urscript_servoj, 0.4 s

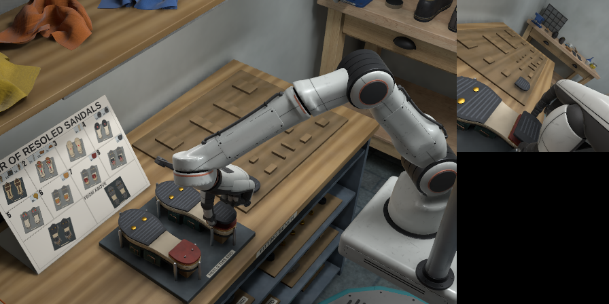R joints -50 32 91 -56 106 113, 460 317 938, 0 0 -100, 0 -100 0, 37, tips 21 26 176, 21 106 178, 9 64 90, -15 61 80, -31 60 72. Torso joints 516. Base. Camera -233 1222 2130, 45 -60 -66, -79 -61 2
servoj([-0.8688, 0.5549, 1.5816, -0.9847, 1.8554, 1.9764])
rq_move(185)
set_thumb([0.021, 0.026, 0.176])
set_index([0.021, 0.106, 0.178])
set_middle([0.009, 0.064, 0.090])
set_ring([-0.015, 0.061, 0.080])
set_little([-0.031, 0.060, 0.072])
set_torso([0.516])
set_base([0.000, 0.000, 0.0000])

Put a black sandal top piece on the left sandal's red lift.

servoj([-0.8673, 0.5594, 1.5829, -0.9700, 1.8333, 1.9862])
rq_move(212)
set_thumb([0.022, 0.034, 0.176])
set_index([0.022, 0.098, 0.177])
set_base([0.000, 0.000, 0.0002])
